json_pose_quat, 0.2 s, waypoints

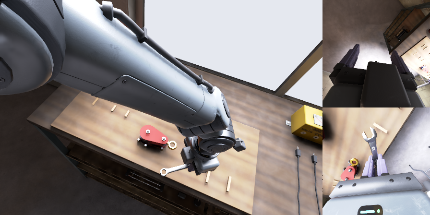R 78 -776 108, 0 0 -100, -97 -22 0, 13. L 527 -7 349, 0 0 -100, 0 -100 0, 94. Camera -86 -631 632, 57 -10 -82, -5 -99 9
{"right": {"position": [0.078, -0.776, 0.108], "rotation": [0.001, 0.783, -0.623, 0.001], "gripper": 0.013}, "left": {"position": [0.527, -0.007, 0.349], "rotation": [0.000, 1.000, 0.000, 0.000], "gripper": 0.094}}

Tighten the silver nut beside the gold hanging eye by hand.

{"right": {"position": [0.071, -0.800, 0.108], "rotation": [0.001, 0.734, -0.679, 0.001], "gripper": 0.000}, "left": {"position": [0.527, -0.008, 0.349], "rotation": [0.000, 1.000, 0.003, 0.000]}}
